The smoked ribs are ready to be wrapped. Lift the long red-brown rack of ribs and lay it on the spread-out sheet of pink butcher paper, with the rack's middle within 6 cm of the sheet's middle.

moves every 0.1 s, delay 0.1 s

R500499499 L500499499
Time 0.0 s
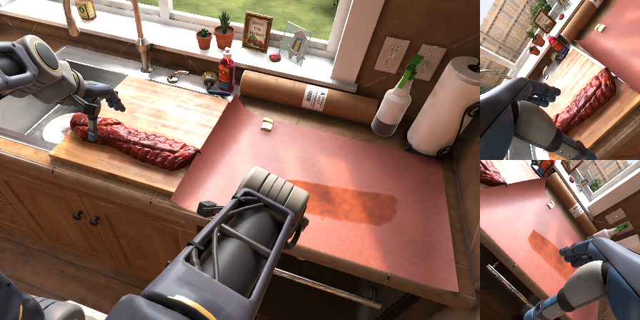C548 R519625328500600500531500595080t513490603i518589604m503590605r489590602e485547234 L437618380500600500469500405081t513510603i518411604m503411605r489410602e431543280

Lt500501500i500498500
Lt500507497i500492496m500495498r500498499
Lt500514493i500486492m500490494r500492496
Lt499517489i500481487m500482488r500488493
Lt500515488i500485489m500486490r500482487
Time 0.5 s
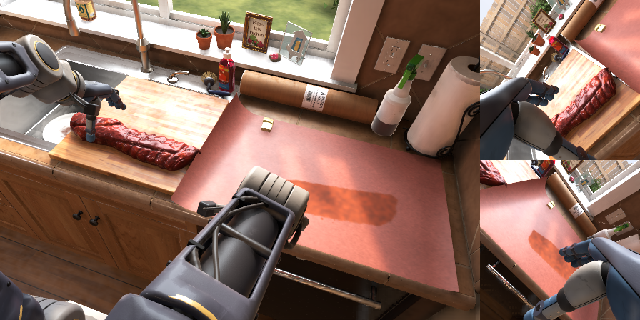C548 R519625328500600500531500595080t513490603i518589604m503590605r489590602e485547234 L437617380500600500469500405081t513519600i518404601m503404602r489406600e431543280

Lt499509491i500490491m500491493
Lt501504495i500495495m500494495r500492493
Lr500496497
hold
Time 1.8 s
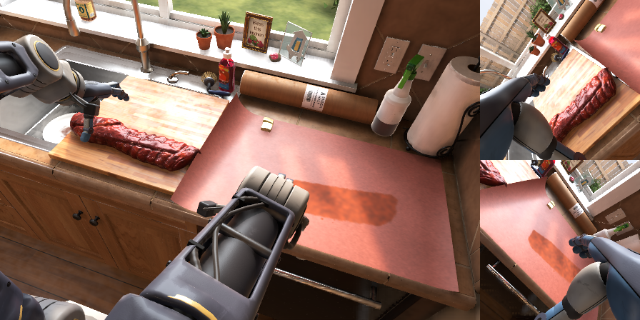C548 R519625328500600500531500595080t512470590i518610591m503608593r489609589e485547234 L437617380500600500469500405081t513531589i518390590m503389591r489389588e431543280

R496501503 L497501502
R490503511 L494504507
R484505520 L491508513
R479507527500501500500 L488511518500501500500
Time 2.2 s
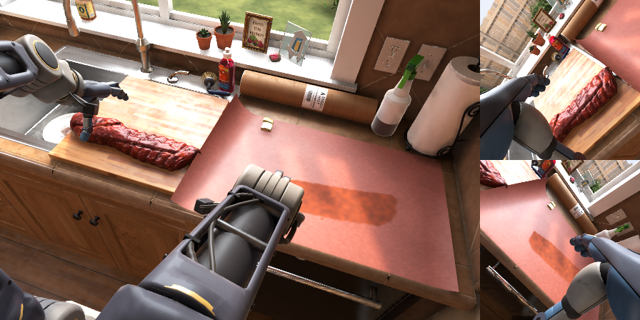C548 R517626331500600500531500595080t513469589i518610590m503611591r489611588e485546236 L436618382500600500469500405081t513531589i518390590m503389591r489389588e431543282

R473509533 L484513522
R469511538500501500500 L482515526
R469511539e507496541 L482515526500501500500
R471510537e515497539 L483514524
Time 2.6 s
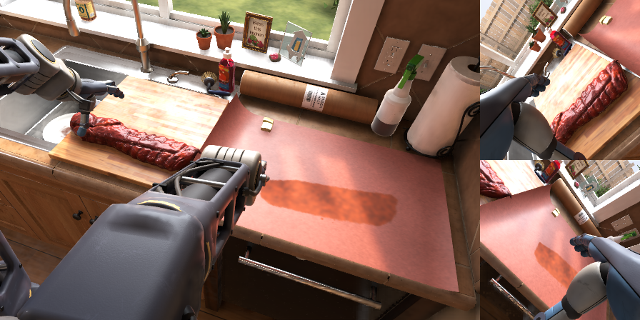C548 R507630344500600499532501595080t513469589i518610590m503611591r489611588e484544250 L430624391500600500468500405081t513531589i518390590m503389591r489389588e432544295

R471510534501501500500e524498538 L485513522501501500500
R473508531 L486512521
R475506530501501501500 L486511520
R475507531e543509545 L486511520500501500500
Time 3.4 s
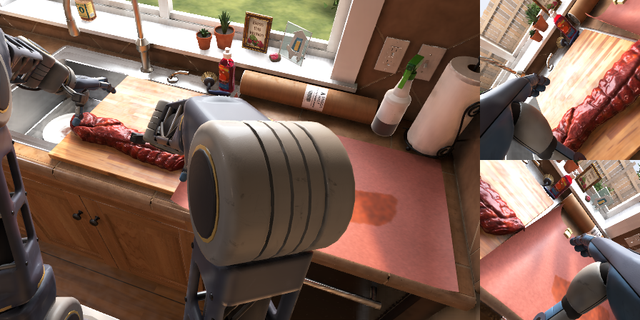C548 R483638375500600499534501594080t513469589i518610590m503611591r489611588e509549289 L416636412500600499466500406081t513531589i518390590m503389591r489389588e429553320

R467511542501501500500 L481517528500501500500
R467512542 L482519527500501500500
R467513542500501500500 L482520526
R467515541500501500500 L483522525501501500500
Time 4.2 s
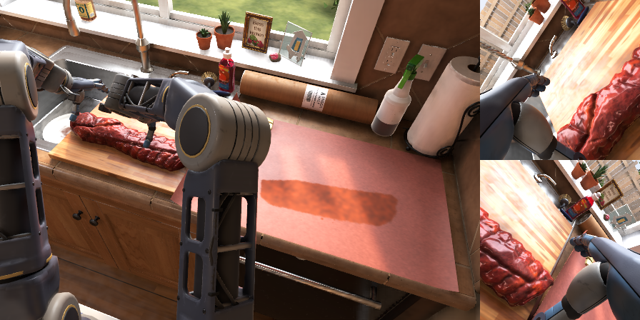C548 R455652411500600499537501593080t513469589i518610590m503611591r489611588e499577329 L401655435500600500463500407081t513531589i518390590m503389591r489389588e418573345

R488522515 L493517509
R492517510501501500500 L495512506501501500500
R496508504 L498506503
hold
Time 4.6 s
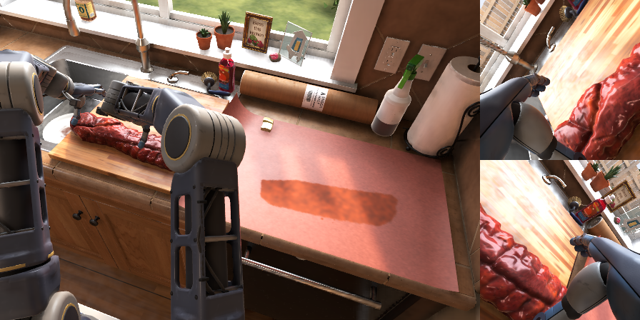C548 R449662419500600500538500593080t513469589i518610590m503611591r489611588e492587336 L398662440500600500462500408081t513531589i518390590m503389591r489389588e415580350

hold
R501499499
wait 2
R501498498 L501497498
L501497497
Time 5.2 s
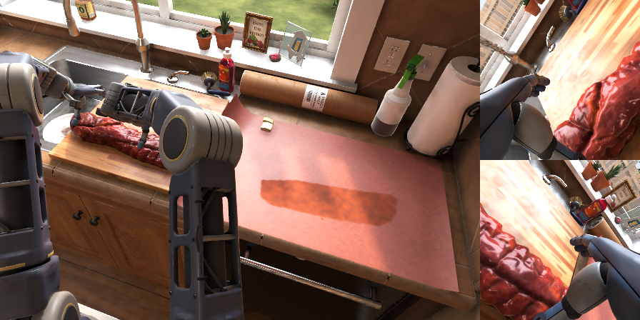C548 R449663419500600500538500592080t513469589i518610590m503611591r489611588e491588336 L398663440500600500462500408081t513531589i518390590m503389591r489389588e415581350

hold
hold
R500510504 L499511503500499500500
R499523509500499500500 L499524506
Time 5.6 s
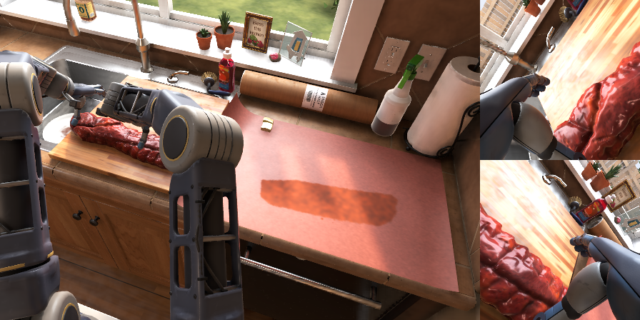C548 R449663419500600500538500592080t513469589i518610590m503611591r489611588e492588336 L398663440500600500462500408081t513531589i518390590m503389591r489389588e415580350

R499532508 L499532506
R500533503e500520509 L500532503
R501529499 L500528500
R500522498 L500521499500499500500
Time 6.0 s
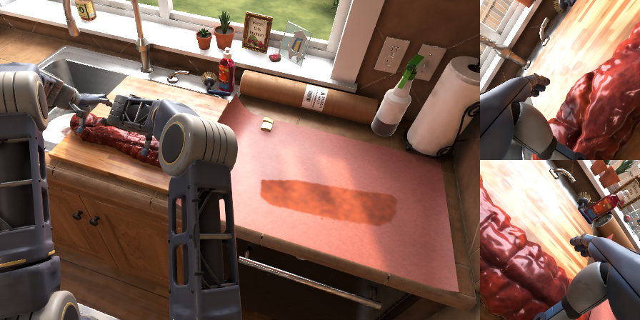C548 R449675422500600500537500593080t513469589i518610590m503611591r489611588e490595340 L398675442500600500462500407081t513531589i518390590m503389591r489389588e412587354

R500511498500499500500 L500511499
R500504499
Lt499500500
R500499499
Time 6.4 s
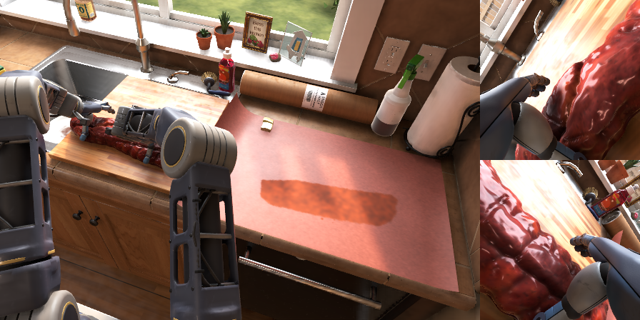C548 R449681422500600500537500593080t513469589i518610590m503611591r489611588e490599341 L398680442500600500463500407081t514531589i518390590m503389591r489389588e411590356

Rt500503503i500492506m500494505r500493505 L501501499t499497503i500507505m500506505r500507505
R501501499t500510508i500486510m500488509r500487509 L501504499t499490509i500513509m500512509r500513509
R500504499t500511509i500486510m500488509r500488509 L501506499t500488510i500513509m500512509r500513509
Rt500509507i500487508m500488508r500488508 L501506499t500493507i500511508m500512508r500512508e501504502
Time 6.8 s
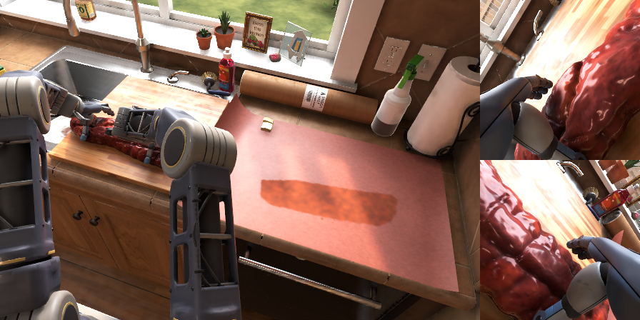C548 R449682422500600500537500593080t513473593i518601597m503604597r489603594e490599341 L398681442500600499463499407081t513529591i518398596m503397597r489397594e411591356

Rt501508505i500487507m500488507r500489507 L501506499t500502497i500510507m500512507r500511507e501504502
Ri500487505m500488505r500488505 Li500511506m500512505r500511505
Rt501497497i500486504m500488503r500488503 Li500514504m500512503r500512503
Rt500495495i500498501m500488501r500487501 Li500513502m500511501r500512501
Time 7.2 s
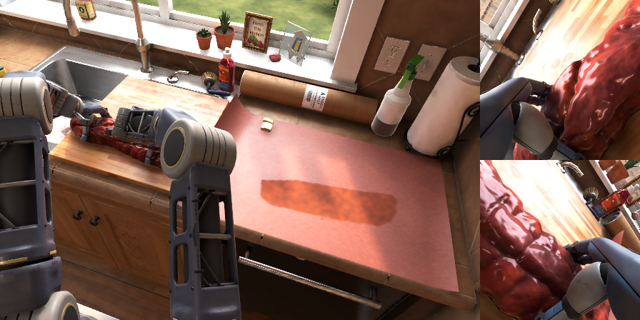C548 R449682422500600500537500593080t513476596i518592603m503591604r490592601e489599342 L398681442500600499463499407081t514530590i518409603m503411605r489411602e412591356

Rm500489501r500501500 Lt499496503i500506502m500501501r500504500
Rt499505503i500499500m500498501r500497501 Lt499488508i500509503m500504501
Rt499517509i500490502m500494501r500494502 Lt500479512i499516504m500508501
Rt500526512i499483504m500490502 Lt500476512i499519504m500510500
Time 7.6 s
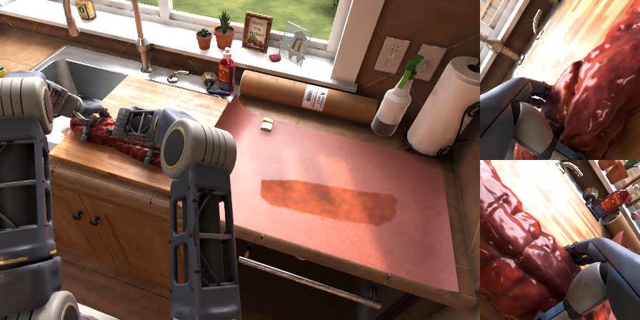C548 R449682422500600501537499593080t514473594i518592603m503589605r489590601e489599342 L398681442500600499463499407081t514529591i518411604m503414606r489417602e412591356

Rt500529510i499482504m500487501 Lt500476512i499519504
R500502498t500529508i500482504m500486501 Lt500476511m500510500r500501500
Rt500530508i500481505 Li500519504
Rt500531507i500480505m501485501 Lt500476510i500520504m501511500
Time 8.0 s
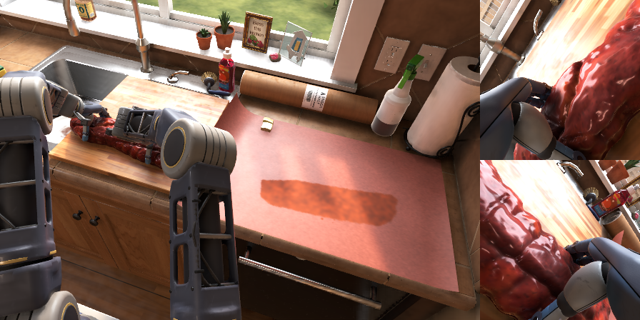C548 R449682422500600500537500593080t514479599i517589604m503589605r489590601e490599342 L398681442500600500463499407081t514524596i517412604m503415606r489417602e412591356

Rt499533506i500478504m501483500 L500505498t500476508i500521504m501512500r500502500
R500502498t499534506 L500504498t500477507r500502500
R500497498 L501499499t500477507
R500490499t499534506i500478504m501483500 L501492499r500503500
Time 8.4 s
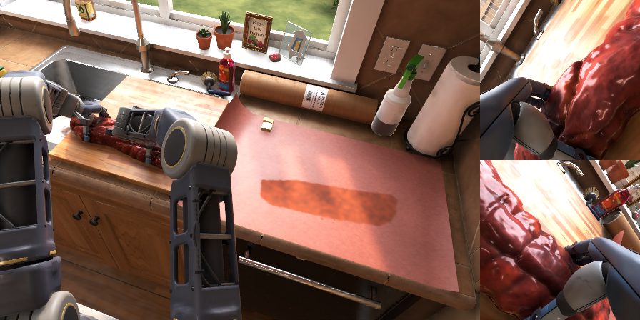C548 R449681422500600500537500593080t515481600i517589604m503588605r489590601e490599341 L397681442500600499463499407081t515518599i518411604m503414606r489417602e412591356

R500479499 L501482499t500478506
R499468499 L501470499t499472505i499528502m500519499r500509500
R499458499i499477504 L501458499t499471504
R499452499t499533505m500482500e504483493 L502453499r500506501
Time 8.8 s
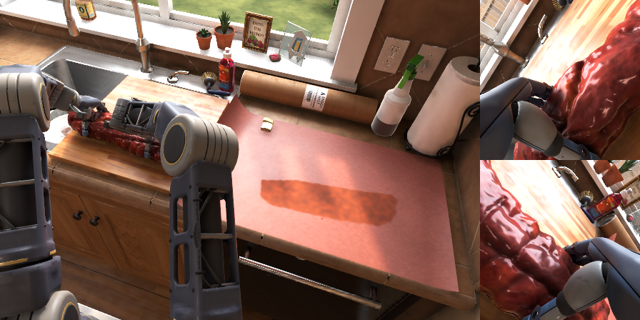C548 R449674422500600500537500593080t515482600i518589604m503588605r489590601e490595340 L397673442500600499463499407081t516516601i518411604m503414605r489417602e413588355

R499455499 L502457499t498472504r501506501
R499464499t499533504 L502465499t498469503i500530501m501521498
R499478499 L501479499m501522499r501506501
Rt499533504
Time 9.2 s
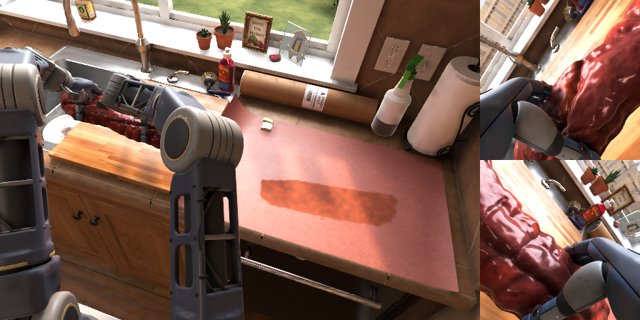C548 R449658422500600500537500593080t515483601i517590604m502589605r489591601e492589337 L397658442500600500463500407081t516514602i518411603m503413605r489417602e415581351

R499495499r501497501 L502496499
Lr500506501
Rm501481500
hold
Lt498466503i499532501m501524499
hold
R506496498 L508497498
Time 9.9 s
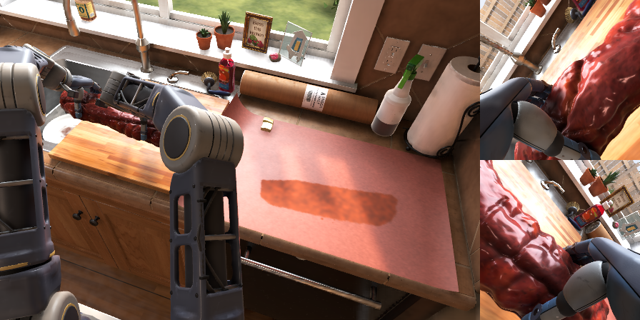C548 R449658422500600500537500593080t514484601i517590604m502589605r489592601e492588336 L397658442500600500463500407081t516514602i518412603m503414605r489417602e416580351

R515496496 L517497496
R526496495 L528496494
R533497493 L535497493
R541498491 L544498491
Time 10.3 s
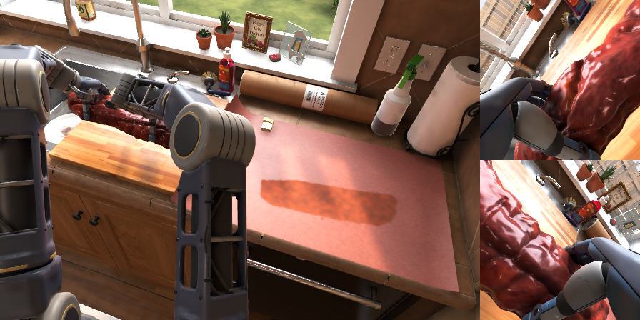C548 R457658421500600500537500593080t514484601i517590604m502589605r489592601e496585335 L405658441500600500463500407081t516514602i518412603m503414605r489417602e419578349

R548498490e533487488 L551498490e529487492
R552498489e535488487 L554497489e531487491
R553498489 L555498489
R552497489 L554498489
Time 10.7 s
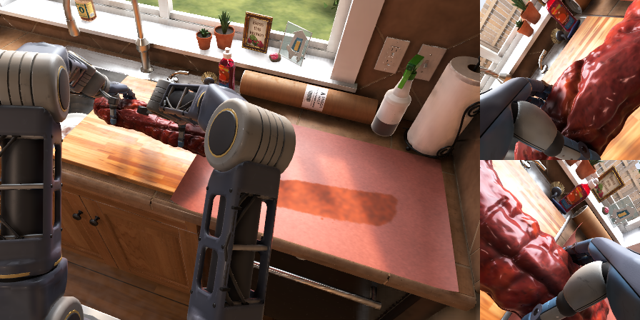C548 R478659417500600500537500593080t514484601i517590604m502589605r489592601e509579330 L426658437500600500463500407081t516514602i518412603m503414605r489417602e429573346

R552498489 L555498489
R552498489e528493485 L554498489
R552498490e529496485 L554498489
R552498490 L554499489
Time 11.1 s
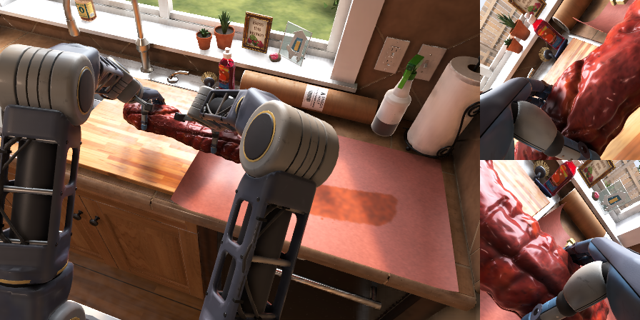C548 R500659413500600500537500593080t514484601i517590604m502589605r489592601e521575322 L448659433500600500463500407081t516514602i518412603m503414605r489417602e440569342

R552498490 L554499489
R552498490 L554498489
R552498489e526501485 L554498489
R551498489e527503485 L554498489
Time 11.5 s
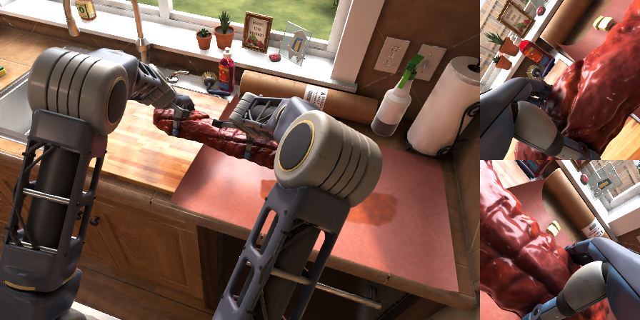C548 R523660409500600500537500593080t514484601i517590604m502589605r489592601e532573315 L471659429500600499463500407081t516514602i518412603m503414605r489417602e452568339

R551499490e527505486 L554498489
R552499490e526507486 L553499490
R552498490e526509486 L554499490
R551498490e527511486 L554498490
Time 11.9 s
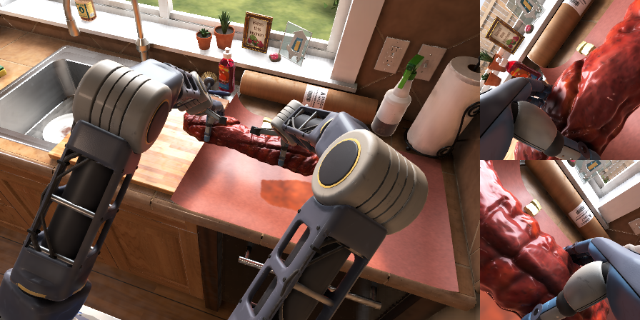C548 R545660405500600500537500593080t514484601i517590604m502589605r489592601e543574309 L493660425500600499463499407081t516514602i518412603m503414605r489417602e467570334

R551498490e528514486 L553498489
R551499490 L553499489
R552499490 L553499490
R551503490 L553503490
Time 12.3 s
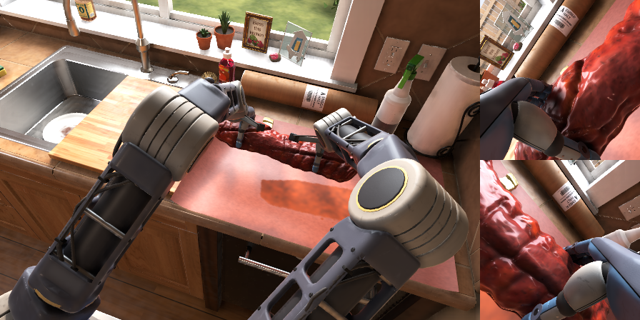C548 R568661401500600500537500593080t514484601i517590604m502589605r489592601e555579302 L516661421500600499463499407081t516514602i518412603m503414605r489417602e482576329

R549509490 L551509490e536530488
R544519492 L546519491
R539528493e523534498 L541528492
R528533495 L530533494
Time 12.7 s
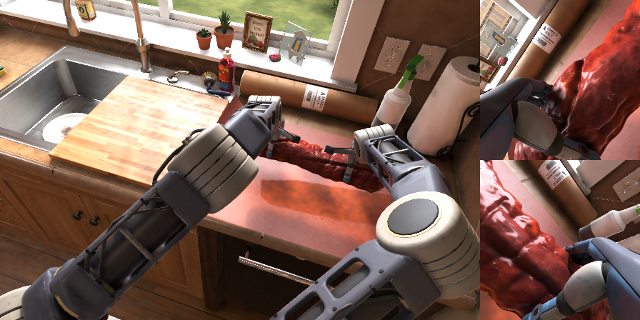C548 R588668397500600500537500593080t514484601i517590604m502589605r489592601e565589297 L537668417500600499463499407081t516514602i518412603m503414605r489417602e496588324

R518533496 L520533495t498467503
R508528498 L510528498
R504523499 L506522498
R501516500 L503515499
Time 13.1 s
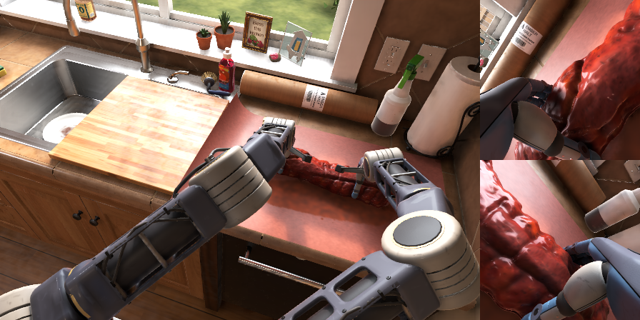C548 R596682395500600500537500593080t514484601i517590604m502589605r489592601e571600298 L545682416500600499463500407081t516514602i518412603m503414605r489417602e503600325

R499511500 L501511499
R498506500 L500505499
hold
hold
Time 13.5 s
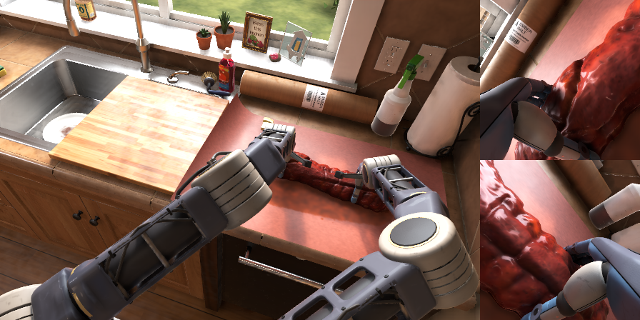C548 R597686395500600500537500593080t514484601i516590604m502589605r489592601e571603299 L546685416501600499463500407081t516514602i518412603m503414605r489417602e503603326

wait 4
R497500500t499531504 L499502499t498468503i500530501m501521499
R497501500t499524505i501484504m501488500r500500499 L499503499t498476504i500521502m500515499r501500500
Rt498505501i501502498m501504496r500508495 Lt495497500i500500498m500495496r500486495
R497500500t500490493i501512492m501515491r500512493 L499501498t500513491i500485491m500482490r500479491
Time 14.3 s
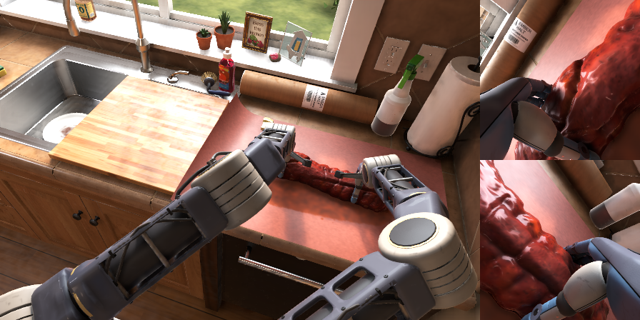C548 R597686395500600500537500593080t514483601i517591603m502590604r489592600e572604300 L546686416500600499463499407081t515514602i518411603m503413605r490416601e503603326

R498494500t498487490i501514490m501518489r500515490 L499496499t497516489i500483490m500479488r500477489
R498485500t498486488i501515488m501516490 L498487499t500516487i500482488m500481490
R499476498t499491493i500509493m500508495r500506495e500491493 L498475499t502507494i500491494m500491495r500493495
R499468498i500504497m500502498e500489491 L498467498i500497498m500498499
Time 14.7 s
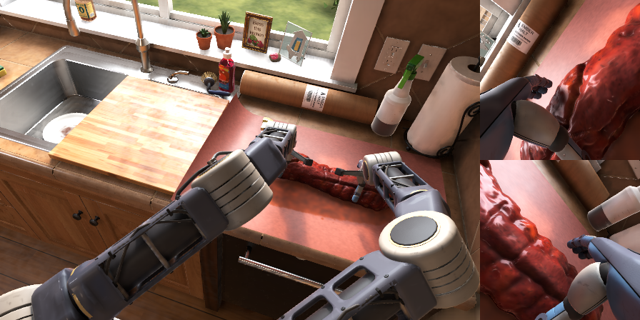C548 R597683396500600500537500593080t512472592i518607592m503609593r489607591e571602299 L546683416500600500463500407081t513530591i518392592m503392593r490392591e504602326

R499460495m500499500r500501499 L497460496i500501501
R497455492 L495456492
R495457483t500501500i500499501 L492458484t497499500
R493463474 L488462476t497499500
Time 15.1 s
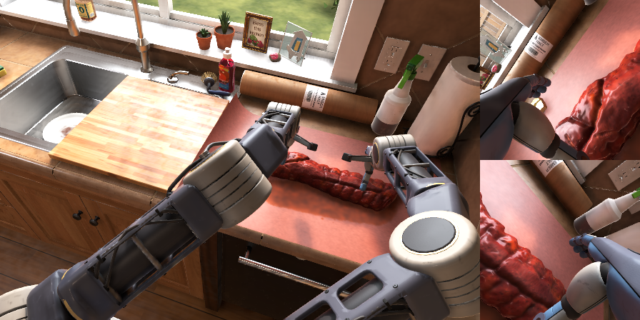C548 R596666393500600500537500593080t513470591i518609591m503609592r489609589e570595294 L545666414500600500463500407081t516530591i518392591m503391593r490391589e502593321

R493470465e496472467 L485469469e492466469
R491476462e495474464 L483475465e491468467
R492482465e494478468 L485482467
R493486472e494483476 L487487474
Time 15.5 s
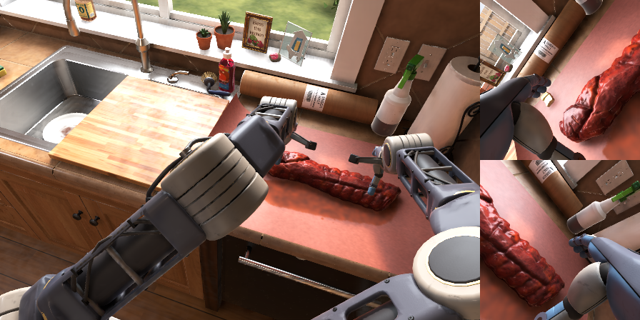C548 R593654379500600500537500593080t513471591i518608591m503609592r489609589e568582281 L538654401501600500463500407081t513529591i518392591m503391593r490391589e498578309

R495492484e497491486 L492493484
hold
R499499499
hold
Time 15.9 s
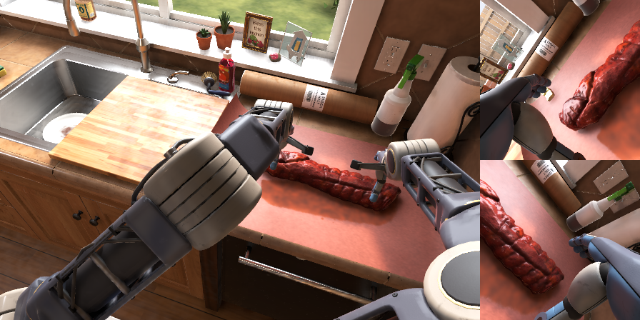C548 R592652374500600500537500593080t513471591i518608591m503609592r489609589e566577274 L536652395500600500463500407081t513529591i518392591m503391593r490391589e495572303

hold
hold
hold
R498498500 L498499500
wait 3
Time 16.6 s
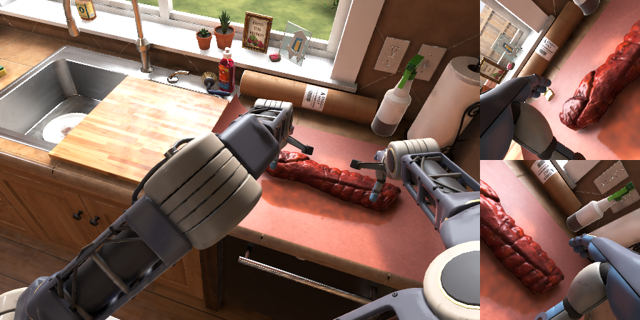C548 R592652374500600500537500593080t513471591i518608591m503609592r489609589e566577274 L536652395500600500463500407081t513529591i518392591m503391593r490391589e495573303

hold
hold
hold
hold
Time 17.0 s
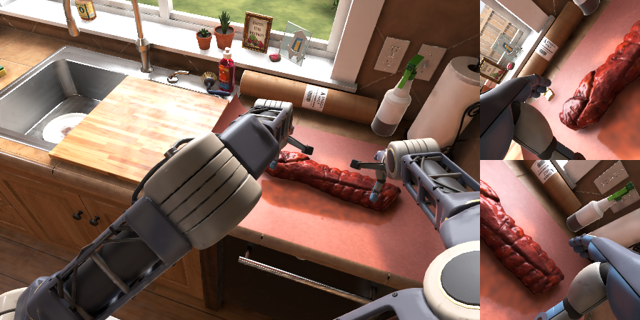C548 R592652374500600500537500593080t513471591i518608591m503609592r489609589e566577274 L536652395500600500463500407081t513529591i518392591m503391593r490391589e495573303

hold
hold
hold
hold
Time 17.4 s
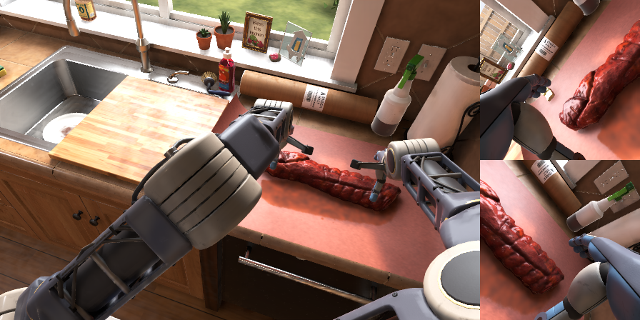C548 R592652374500600500537500593080t513471591i518608591m503609592r489609589e566577274 L536652395500600500463500407081t513529591i518392591m503391593r490391589e495573303

done
